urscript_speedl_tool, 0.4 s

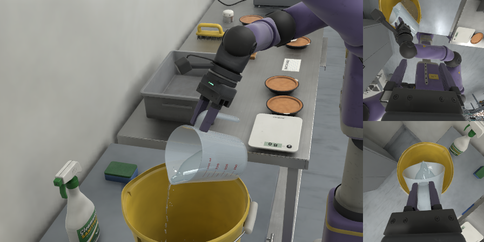R 9 502 772, -47 83 -30, -54 0 84, 22. L 81 240 883, 0 100 0, 29 0 96, 68. Camera 942, -3 54 84, 100 6 0

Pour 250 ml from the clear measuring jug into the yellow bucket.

speedl(in_tool([0.000, 0.000, 0.000, 0.00, 0.00, 0.00]), a=5) # right
rq_move(254) # right
speedl(in_tool([0.000, 0.000, 0.000, 0.00, 0.00, 0.00]), a=5) # left
rq_move(0) # left
